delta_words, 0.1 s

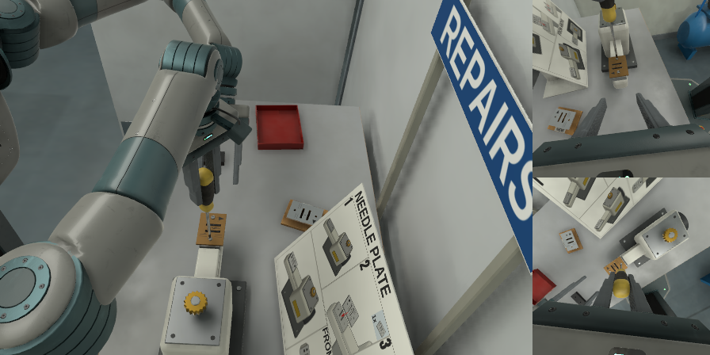R -84 603 492, 1 100 0, -71 1 -70, 29. L -77 741 645, -2 74 -67, -100 0 3, 70. Base. Camera 870, 3 75 66, 100 -4 0

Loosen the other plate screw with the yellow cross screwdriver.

R down 2 close 29 L right 0 B500500500
